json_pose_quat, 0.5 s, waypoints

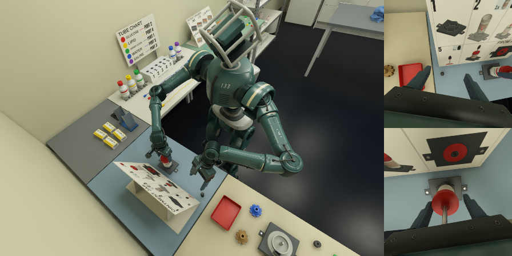R 519 -25 99, 1 -2 -100, 36 -93 2, 72. L 486 259 221, 43 -3 -90, -10 -100 -1, 80. Base. Camera 664 555 1060, -33 -53 -78, -78 62 -8
{"right": {"position": [0.519, -0.025, 0.099], "rotation": [0.009, 0.983, 0.183, 0.005], "gripper": 0.072}, "left": {"position": [0.486, 0.259, 0.221], "rotation": [0.007, 0.974, -0.048, 0.221], "gripper": 0.080}, "base": [0.000, 0.000, 0.000]}

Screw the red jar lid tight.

{"right": {"position": [0.520, -0.023, 0.099], "rotation": [0.008, 0.742, 0.670, 0.006]}, "left": {"rotation": [0.006, 0.974, -0.043, 0.221]}}
